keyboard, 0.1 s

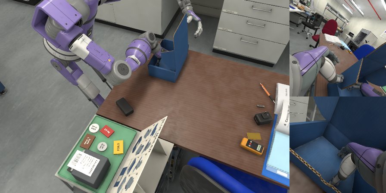R 84 1015 976, 2 100 0, 97 -2 -24, 86, tips 14 -4 124, 21 97 126, 4 97 125, -13 97 122. L 221 886 1101, -37 42 -83, -92 -1 40, 44, tips 14 -18 123, 21 -78 125, 4 -78 125, -13 -79 122. Base. Camera 1771, -3 80 60, 100 4 0

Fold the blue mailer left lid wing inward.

R> x15 middle 0 0 1 L> a4 s5 z5 thumb 1 1 0
